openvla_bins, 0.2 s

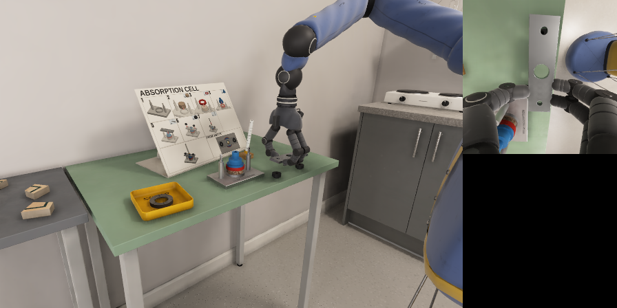R 163 23 880, -2 95 32, 62 26 -74, 33, tips 0 -28 157, 15 28 160, -15 28 159. Base. Camera 359, 1 -94 -33

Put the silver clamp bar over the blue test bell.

117 101 116 128 128 128 31 128 128 128 128 128 128 128 128 128 128 128 128
